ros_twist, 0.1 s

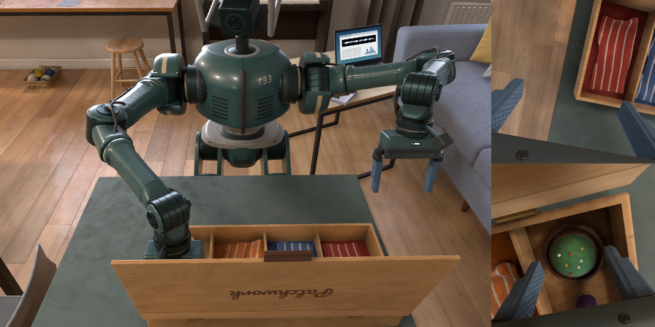R 614 -138 59, 11 0 -99, -1 -100 0, 67. L 471 339 216, 25 0 -97, 0 -100 0, 104. Base. Camera 1060 -9 746, -79 1 -62, 2 100 0

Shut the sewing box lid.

right_twist: {linear: {x: -0.014, y: -0.005, z: 0.093}, angular: {x: 0.00, y: 0.00, z: 0.00}}
right_gripper: {position: 0.067}
left_twist: {linear: {x: 0.036, y: -0.081, z: 0.059}, angular: {x: 0.00, y: -0.26, z: 0.00}}
left_gripper: {position: 0.104}
cmd_vel: {linear: {x: 0.000, y: 0.000}, angular: {z: 0.00}}
